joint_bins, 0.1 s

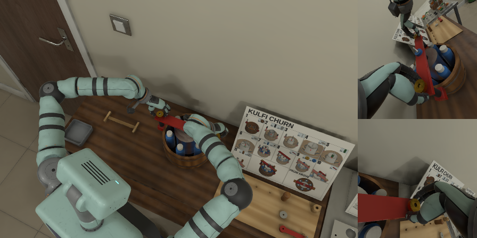R joints 116 43 -97 91 103 -95 130, 590 -85 208, -1 0 -100, 89 -45 0, 31, tips 14 18 105, 18 63 106, 3 61 106. L joints 94 73 -78 104 118 -58 12, 535 164 206, -1 1 -100, -59 81 1, 32, tips 13 -17 104, 18 -62 106, 3 -61 106. Torso joints 214. Base. Camera 64 -359 1352, 38 33 -86, 62 -79 -4

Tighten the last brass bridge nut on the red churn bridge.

116 140 141 135 116 153 75 119 128 128 128 128 127 128 128 128 128 139 126 117 139 98 114 202 121 128 128 128 128 128 128 128 128 128 128 128 128 128
